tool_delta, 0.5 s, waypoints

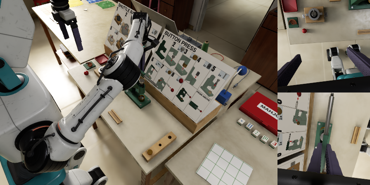R 5 594 670, 0 100 0, -78 0 -62, 12. L -325 490 761, 0 100 0, 67 0 -74, 128. Base. Camera 833, 0 75 66, 100 0 0

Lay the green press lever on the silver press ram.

R499499504500500501489 L500500500 B500500500
